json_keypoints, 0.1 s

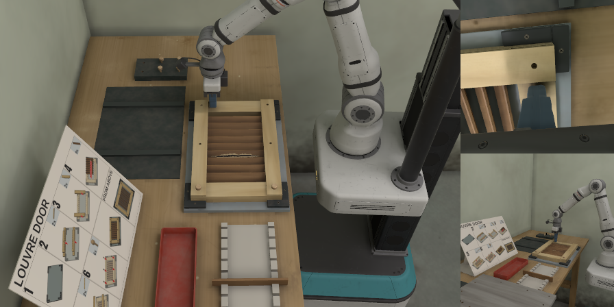R 488 -48 42, 0 0 -100, 6 -100 0, 0. Base. Camera 374 1135 1175, 3 -66 -75, -100 -5 0
{"arm": {"points": [487.6, -47.7, 162.0, 487.3, -37.6, 42.0, 488.4, -57.6, 42.0]}, "base": [0.0, 0.0, 0.000]}

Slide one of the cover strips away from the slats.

{"arm": {"points": [489.3, -47.9, 162.0, 489.1, -37.5, 42.1, 490.3, -57.9, 42.0]}, "base": [0.2, 0.0, 0.000]}
